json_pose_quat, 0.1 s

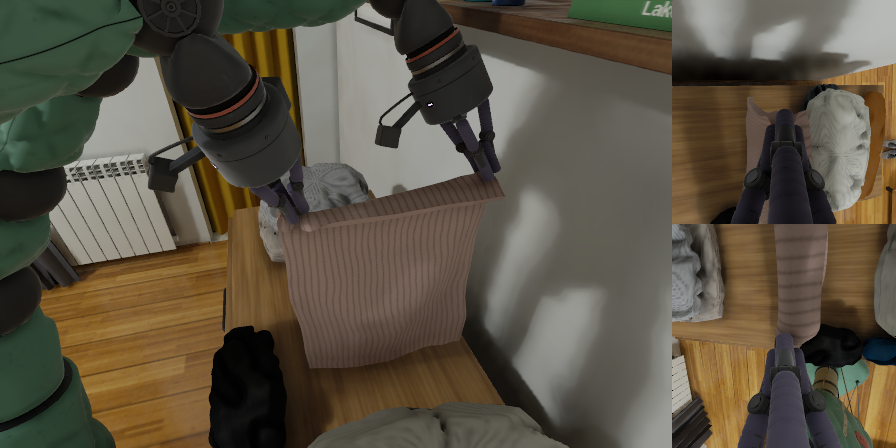R 402 426 417, -1 41 -91, 96 -24 -12, 6. L 577 612 427, 50 15 -85, 85 -30 44, 7. Camera 632 164 645, -44 67 -59, 85 53 -3
{"right": {"position": [0.402, 0.426, 0.417], "rotation": [0.170, -0.776, -0.594, -0.125], "gripper": 0.006}, "left": {"position": [0.577, 0.612, 0.427], "rotation": [0.096, 0.764, 0.586, 0.253], "gripper": 0.007}}

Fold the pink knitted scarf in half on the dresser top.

{"right": {"rotation": [0.171, -0.776, -0.594, -0.124], "gripper": 0.005}, "left": {"rotation": [0.096, 0.764, 0.586, 0.254], "gripper": 0.006}}
